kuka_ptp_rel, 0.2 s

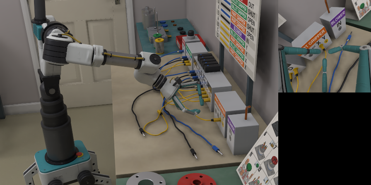R joints 54 113 -64 104 -129 33 34, 489 -744 90, 64 -50 -58, -71 -10 -70, 29, tips 0 -20 167, 17 10 167, -19 11 168. Torso joints 252. Base. Camera -253 -1905 877, 33 83 -45, 91 -40 -6

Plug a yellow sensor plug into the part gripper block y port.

GRIP(27.2)
